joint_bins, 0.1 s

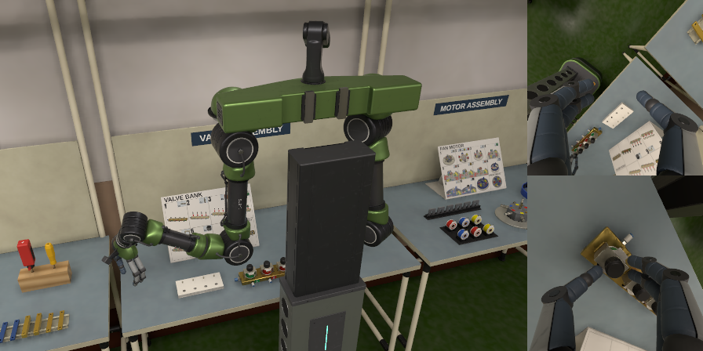R joints -30 -17 99 -28 -72 -107, 327 -109 897, -15 11 -98, -79 58 19, 35, tips 0 -26 145, 12 25 146, -12 25 146. L joints 93 -4 127 33 -97 134, 122 581 1137, 0 0 -100, 82 57 0, 60, tips 0 39 145, 12 -38 146, -12 -38 147. Torso joints 843. Base. Camera -1059 483 2111, 84 -26 -48, -30 -95 0

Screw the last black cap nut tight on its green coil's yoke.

131 126 128 146 143 81 70 128 128 128 128 128 128 128 128 128 128 128 128 128 128 128 122 128 128 128 128 128 128 128 128 128 128 128 128 128
